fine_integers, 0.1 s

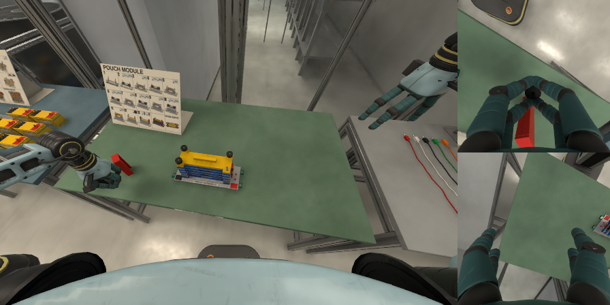R 449 -439 340, 0 0 -100, -25 97 0, 112, tips 19 -66 131, 19 66 131, -19 66 131, -19 -66 131. L 369 435 90, 0 0 -100, -36 93 0, 0, tips 19 3 130, 19 -5 130, -19 -4 131, -19 3 130. Base. Head 0 54. Camera 125 0 622, 58 0 -81, 0 -100 0
44872,-43926,34012,-3927,31162,-36,11170,1856,-6606,13107,1857,6593,13112,-1857,6593,13112,-1857,-6604,13108,36854,43458,8979,-5826,30821,62,0,1859,300,13020,1857,-499,13045,-1857,-409,13085,-1857,272,12986,0,0,0,16,9499

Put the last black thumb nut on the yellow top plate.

44911,-43930,33998,-3930,31174,-17,11170,1856,-6583,13117,1857,6566,13123,-1857,6566,13123,-1857,-6567,13123,37343,40113,11407,-4956,31033,-74,0,1868,-701,12519,1857,1019,12240,-1857,1087,12186,-1857,-1085,12224,-9,-10,4,24,9496
